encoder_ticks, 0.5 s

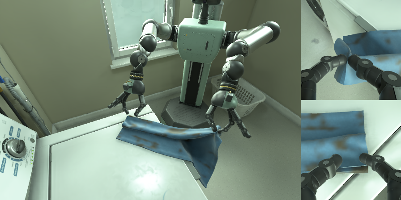R joints 116 6 -126 38 -57 24 -141, 852 -160 987, 57 5 -82, 6 -100 -2, 25, tips 0 -22 145, 23 99 132, 0 20 146, -23 102 130. L joints 124 20 -125 63 -48 6 -133, 847 199 1018, 73 -3 -69, -5 -100 0, 1, tips 0 5 141, 23 -103 129, 0 -14 143, -23 -103 128. Torso joints 540. Camera 1307 128 1537, -68 -29 -67, -37 93 -3
3370,2115,620,2475,1402,2320,446,25,0,-22,145,23,99,132,0,20,146,-23,102,130,3453,2275,626,2763,1506,2121,534,1,0,5,141,23,-103,129,0,-14,143,-23,-103,128,540

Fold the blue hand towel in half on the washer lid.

3370,2102,609,2456,1391,2336,444,25,0,-22,145,23,104,128,0,20,146,-23,103,129,3454,2275,626,2764,1506,2120,534,0,0,-7,135,23,-104,128,0,3,136,-23,-103,128,540
